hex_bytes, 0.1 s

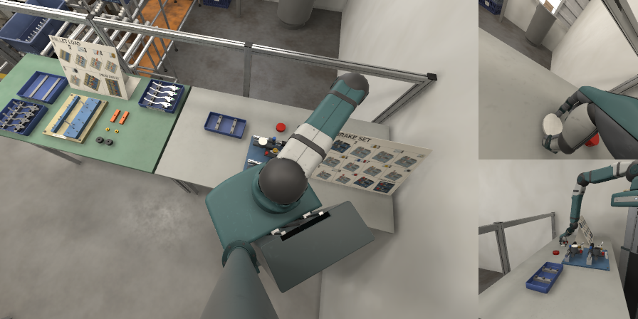R 434 986 559, 1 100 2, 63 -2 78, 26, tips 15 17 124, 15 73 125, 6 43 69. Base. Head -25 68. Camera 1002, 0 93 37, 100 0 0

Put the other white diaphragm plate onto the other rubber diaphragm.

7FC7FD7C1800800800E2B800800800800800800800800800800800800800800
